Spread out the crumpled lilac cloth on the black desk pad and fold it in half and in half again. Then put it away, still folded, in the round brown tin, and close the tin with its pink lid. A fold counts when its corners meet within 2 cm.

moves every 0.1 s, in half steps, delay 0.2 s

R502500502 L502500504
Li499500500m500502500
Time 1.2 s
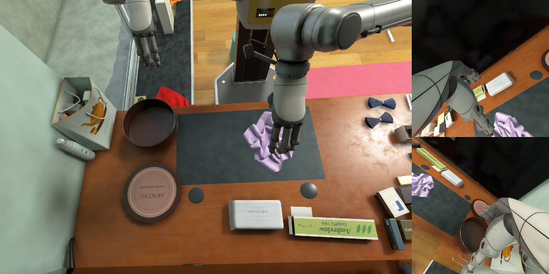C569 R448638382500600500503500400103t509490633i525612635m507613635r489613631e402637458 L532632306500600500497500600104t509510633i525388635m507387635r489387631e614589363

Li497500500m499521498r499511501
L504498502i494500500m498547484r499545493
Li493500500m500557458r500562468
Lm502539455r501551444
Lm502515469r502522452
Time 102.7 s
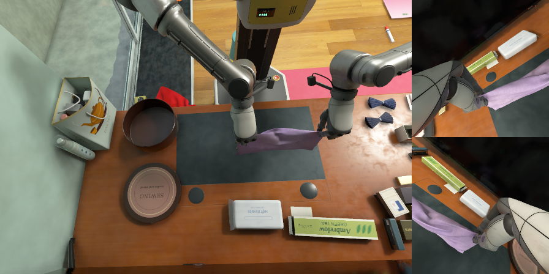C569 R520677315501600500506500400000t516538634i519552635m507548567r488547560e455580378 L583677318500600500494500600000t516462635i519447635m507452568r488453560e664608371

Rt506544477 Lt506454475
Rt506544477 Lt506454475i509541472
Rt506544477 Lt506454475
Rt506544477 Lt506454475
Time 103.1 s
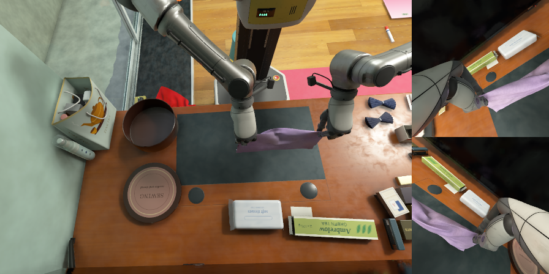C569 R520677315501600500506500400000t516538634i519552635m507548567r488547560e455580378 L583677318500600500494500600000t516462635i519447635m507452568r488453560e664608371

Rt506544477 Lt506454475
Rt506544477 Lt506454475
Rt506544477 Lt506454475
Rt506544477 Lt506454475
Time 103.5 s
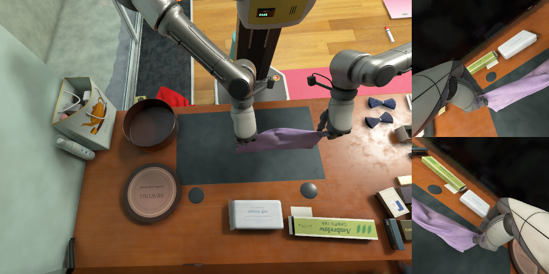C569 R520677315501600500507500400000t516538634i519552635m507548567r488547560e455580377 L583677318500600500494500600000t516461635i518447635m507452568r488453560e664609370

Rt506544477 Lt506454475
Rt506544477 Lt506454475
Rt506544477 Lt506454475
Rt506544477 Lt506454475
Rt506544477 Lt506454475
Rt506544477 Lt506454475
Rt506544477 Lt506454475
Rt506544477 Lt506454475
Rt506544477 Lt506454475
Rt506544477 Lt506454475
Rt506544477 Lt506454475
Rt506544477 Lt506454475
Rt506544477 Lt506454475
Rt506544477 Lt506454475
Rt506544477 Lt506454475
Rt506544477 Lt506454475
Rt506544477 Lt506454475
Rt506544477 Lt506454475
Rt506544477 Lt506454475
R502506506t506544477 L502506506t506454475
R502514510t506544477 L500514510t506454475
R502524518498502502500t506544477 L500524518t506454475
R502530526t506544477 L500532526t506454475
R502532540t506544477 L500534538t506455475
R500530550t506544477 L500530550t506455475
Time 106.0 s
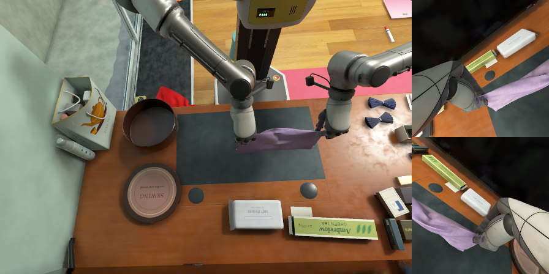C569 R520680316500600500506500400000t516538634i519552635m507548567r488547560e455581377 L582680320500600500494500600000t516461635i518447635m507452568r488453560e664610370

R500526558t506544477 L500526558t506454475
R500524562t506544477e494504502 L500524562t506454475
R500528562t506544477 L500530562t506455475
R500536560t506544477 L500536560t506455475
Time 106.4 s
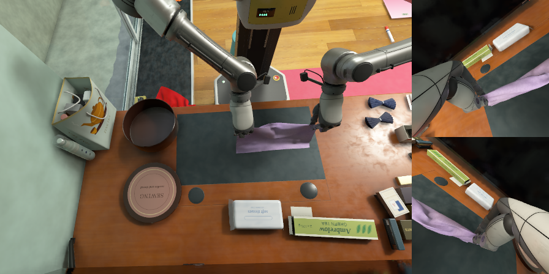C569 R520687326500600499506499400000t516538634i519552635m507548567r488547560e454583376 L582686329500600500494500600000t516461635i518447635m507452568r488453560e665613370

R500544556t506544477 L498542554t506455475i509541472
R500548552t506544477 L498548552t506455475
R500548548t506544477 L500550548t506455475
R500548544t506544477 L500548546t506455475
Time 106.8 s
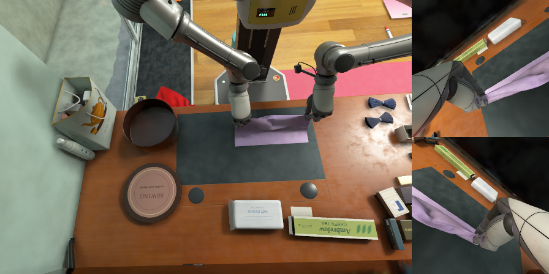C569 R519694339500600499506499400000t516538634i519552635m507548567r488547560e454587374 L582694342500600499494501600000t517461635i518447635m507452568r488453560e664617369

R502546542t506544477 L500544542t506455475
R502542538t506544477 L500542538t506455475
R500534532t506544477 L502536532t506455475
R500528528t506544477e504526488 L502530526t506455475
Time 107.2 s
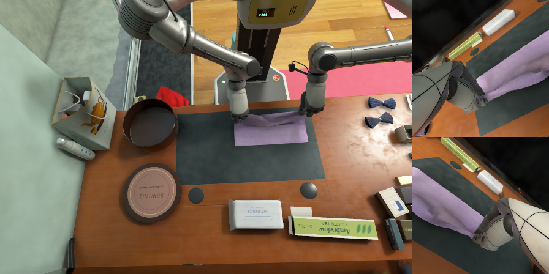C569 R519705349500600499506499400000t516538634i519552635m507548567r488547560e455595369 L581705352500600500494500600000t517461635i518447635m507452568r488453560e662624367

R502520520t506544477 L500520520t506455475
R502514512t506544477 L500514514t506455475
R502508508t506544477 Lt506455475
Rt506544477 L502502502t506455475
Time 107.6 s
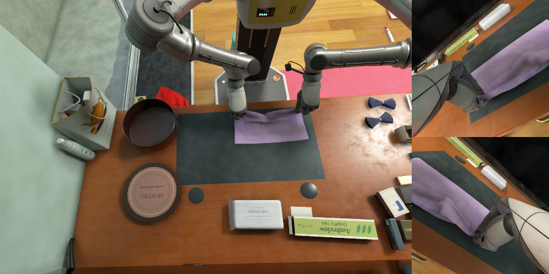C569 R519711354500600499506499400000t516538634i519552635m507548567r488547560e457601366 L581711357500600500494500600000t517461635i518447635m507452568r488453560e660630366

Rt506544477 Lt506455475
Rt506544477 L502500502t506455475
Rt506544477 Lt506455475
Rt506544477 Lt506455475
Rt506544477 Lt506455475
Rt506544477 Lt506455475
Rt506544477 Lt506455475
Rt506544477 Lt506455475
Rt506544477 Lt506455475
Rt506544477 Lt506455475
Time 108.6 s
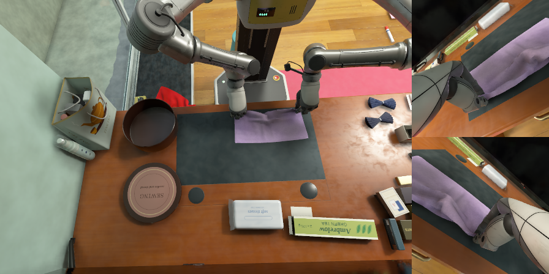C569 R519712355500600499506499400000t516538634i519552635m507548567r488547560e457603366 L581712358500600500494500600000t517461635i518447635m507452568r488453560e660631366

R500500502t506544477 Lt506455475
R500500504t506544477 L504500504t506455475
R498500506t506544477 L506502506t506455475
R498500506t505542479i508462475m500500501 L506502508t506457478i509538475
R498500508502500500500t503526490i504480489m500499505r501498504 L504500508502500500500t503474488i504521488m500501504r501502504
R500500508t499502498i499508499m500498508r500499507 L504500508t499499497i499493499m500501509r500501507
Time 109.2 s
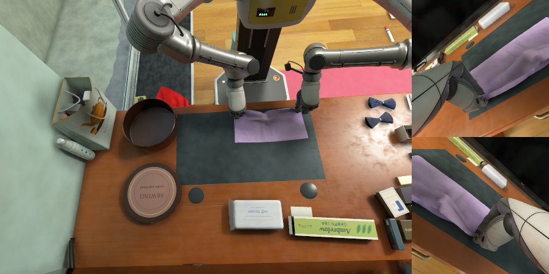C569 R518712356500600499506499400000t516538634i519552635m507548567r488547560e457603366 L582712359500600500494500600000t517461635i518447635m507452568r488453560e660631366

R502500508504500502500t498489500i497522501m500500507r500498509 L502500508502500500500t498512499i497477501m500499508r500502509
R502500508t498486500i498522500m500500507 L502500508504500500500t498514500i498478500m500500507
R502500508504500500500m500500505r500498504 L502500508504500500500t498512501m500501504r500501504
R502500508504500500500t500496500i500504500 L502500508504500502500t499504501i500497500
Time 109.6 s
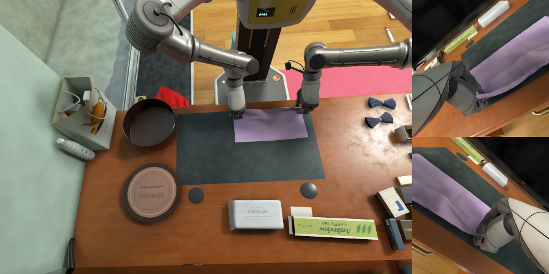C569 R518712357499600502506502400013t515530634i516571635m507547577r489544569e457602366 L582712360500600502494498600014t515470633i516428635m507452578r489456569e661631366

R500500508504500500500 L500500510504500502500
R502500510504500500500t500501500 L502500510504500500500t500499500i500502500
R502498512506500500500i500499500 L502500512506500500500
R502494514510500500500 L500496514510500500500i500501500
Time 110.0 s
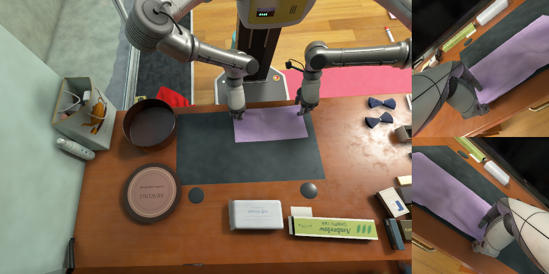C569 R518712359500600505506505400019t515526634i516576635m507547580r489543571e456602366 L582712362500600505494495600019t514474634i516424635m507453580r489456571e661631366

R502488518514500500500 L500488516514500500500
R502478518514500502500 L502478516514500502500
R500464510510500502500 L502466510510502502500
R502452500506496500500 L504454500506504500500
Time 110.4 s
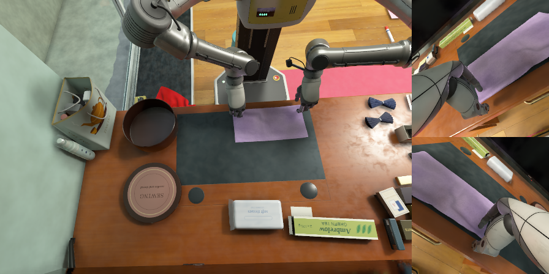C569 R518711362499599513506513401018t515527634i516575635m507547580r489543571e456599368 L582710365500599513494487599018t515473634i517425635m507453580r489456571e662630367

R502448488500490498500 L504448488500510500500
R500446478496482498500e470450546 L506446478496520502500
R498446470494476498500e466452550 L508446468494528502500
R498446464492470498500e462460552 L510448462492532504500
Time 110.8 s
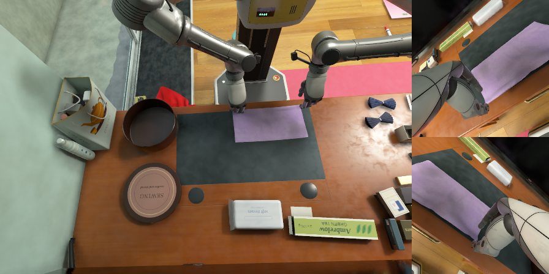C569 R518699360499599514513514402018t515527634i516575635m507547580r489543571e452587376 L582699363500599515503485599018t515473634i517425635m507453580r489456571e667620370

R496448462492468498500e462466552 L512448460490534504500
R496448462492468496500e464470552 L512448460490534504500
R498448464492468496500e458484548 L510448460490534504500
R498448466490470496500e448506544 L510450462490534504500
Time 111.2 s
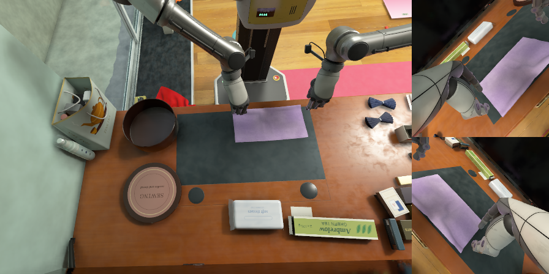C569 R516687351498600508536508407018t515527634i516575635m507547580r489543571e445578386 L584687354502600508528492596018t515473634i517425635m507453580r489456571e676611378

R496452466490472496500e446522540 L510452464492532504500
R496458470492474498500e458520532 L510458470492528504500
R498470478496480498500e474512520 L508470478494520502500
R502482488498488498500 L508482486496512502500
